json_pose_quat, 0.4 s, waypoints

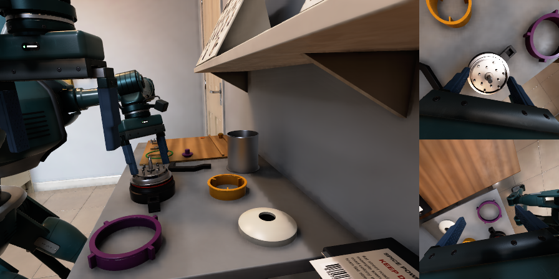R 331 -394 219, 0 0 -100, -98 21 0, 110. L 399 -112 81, 17 -22 -96, -78 -63 0, 84. Base. Camera 466 -706 286, 14 96 -25, 99 -16 -4
{"right": {"position": [0.331, -0.394, 0.219], "rotation": [0.000, 0.630, -0.777, -0.001], "gripper": 0.110}, "left": {"position": [0.399, -0.112, 0.081], "rotation": [0.062, 0.894, -0.426, 0.125], "gripper": 0.084}, "base": [0.000, 0.000, 0.000]}

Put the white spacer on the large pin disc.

{"left": {"position": [0.410, -0.098, 0.123], "rotation": [0.059, 0.907, -0.392, 0.139]}}
